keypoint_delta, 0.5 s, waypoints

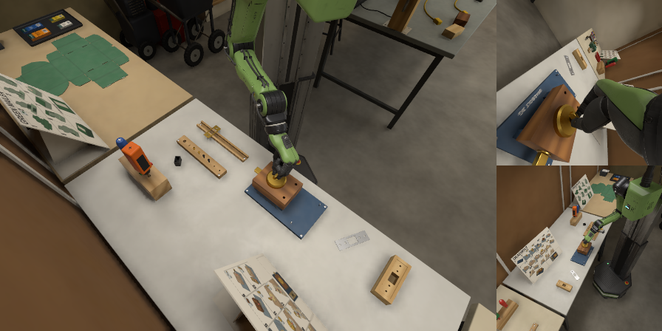R 97 686 411, -29 90 -33, 70 -4 -71, 0, tips 17 36 125, 16 55 126, 7 45 66, -10 42 58. Base. Camera 806, 0 84 54, 100 -1 0

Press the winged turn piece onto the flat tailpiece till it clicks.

R500500500497500504503500497t499508498i501493498m500500499r500500499 B500500501
